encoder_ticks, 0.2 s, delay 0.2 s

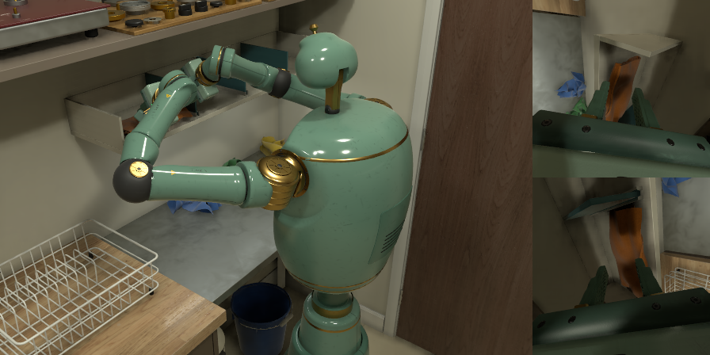R joints 103 -5 -63 87 99 -144 40, 503 72 1387, 79 0 -61, -61 0 -79, 43. L joints 113 61 -76 126 100 -97 -3, 483 234 1371, 80 -12 -59, 58 -8 81, 36. Torso joints 440. Base. Camera -610 1098 1919, 54 -69 -48, -79 -61 -1
3216,1988,1327,3042,3177,410,2501,43,3332,2743,1187,3478,3188,949,2017,36,440,0,0,2048

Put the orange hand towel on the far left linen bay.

3227,2007,1318,3044,3165,449,2468,35,3346,2696,1173,3452,3183,920,2063,29,435,0,0,2048
